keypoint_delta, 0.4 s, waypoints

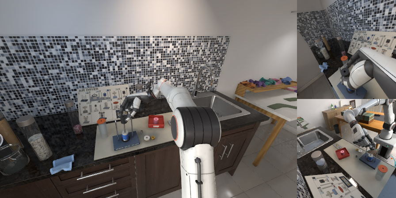R -143 424 591, -48 70 -54, -75 0 66, 18, tips 21 40 176, 21 93 178, 10 64 89, -14 60 80, -31 60 72. Camera 618, 0 46 89, 100 0 0

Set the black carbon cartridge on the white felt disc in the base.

R499505500489499511511499491t501512497i502489498m500500500r500500500l501500500
